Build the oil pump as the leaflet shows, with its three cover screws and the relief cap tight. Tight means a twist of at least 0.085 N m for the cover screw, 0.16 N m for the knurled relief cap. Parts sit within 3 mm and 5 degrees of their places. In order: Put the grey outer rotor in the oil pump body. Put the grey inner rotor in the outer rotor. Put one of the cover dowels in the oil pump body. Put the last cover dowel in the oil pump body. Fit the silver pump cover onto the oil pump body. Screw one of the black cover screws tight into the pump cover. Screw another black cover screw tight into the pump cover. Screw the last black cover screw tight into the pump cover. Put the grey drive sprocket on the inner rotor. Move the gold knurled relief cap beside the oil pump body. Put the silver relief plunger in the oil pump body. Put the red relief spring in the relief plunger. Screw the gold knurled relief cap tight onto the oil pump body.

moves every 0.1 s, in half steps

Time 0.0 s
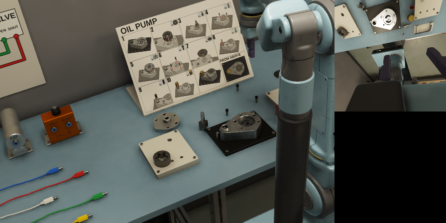C538 R540669522500600501591500542072e567608445

R500500500500500500486
R491508496
R475518491
R451536482
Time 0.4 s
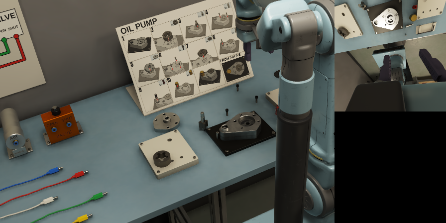C538 R536672520500600501591500542058e567608445

R424554473
R409564467
R405568467
R405568467
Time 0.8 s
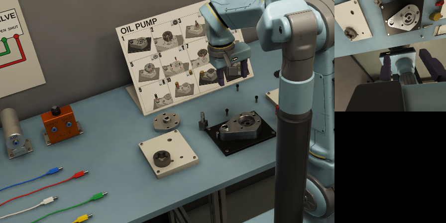C538 R516686513500600501591499542058e562609450

R403570464
R403568464
R403568464
R401572466500500500500
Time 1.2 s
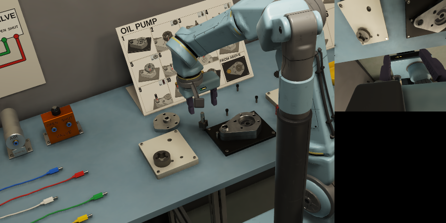C538 R494702506500600501591500542058e550611458

R403572466
R405568467
R405568467
R413570468
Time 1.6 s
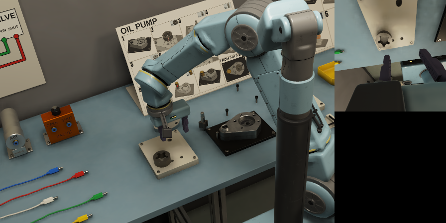C538 R473717498500600500591499542058e533618466

R429570476
R458558485
R482542496
R496522501
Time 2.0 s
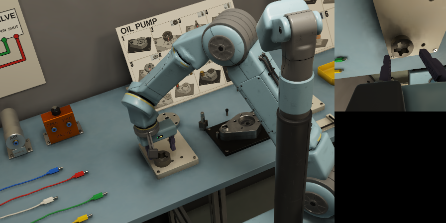C538 R465729496500600501591500542058e521624470

R500508500
hold
hold
hold
R499508504
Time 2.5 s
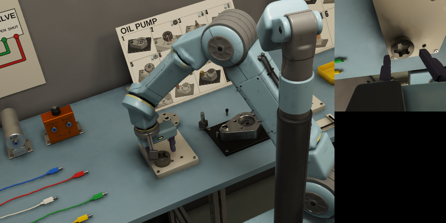C538 R465729496500600501591500542058e521625470

R499516506500498500500
R501520506
R504516503
R502510502
